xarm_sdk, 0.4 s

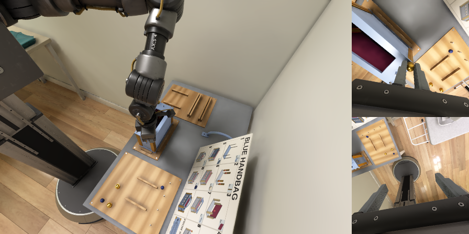R 336 -154 516, 0 0 -100, 0 -100 0, 110. L 439 270 149, 1 0 -100, 60 -80 1, 17. Camera 676 56 735, -29 50 -82, 85 53 2
right.set_servo_cartesian([336.3, -154.1, 515.8, 180.0, 0.0, -0.1])
right.set_gripper_position(850)
left.set_servo_cartesian([438.5, 270.2, 149.3, 179.6, -0.3, 37.1])
left.set_gripper_position(130)

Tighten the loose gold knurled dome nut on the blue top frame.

right.set_servo_cartesian([336.3, -154.1, 516.1, 180.0, 0.0, -0.1])
left.set_servo_cartesian([438.1, 270.0, 150.2, 179.8, 0.0, 87.2])
left.set_gripper_position(246)
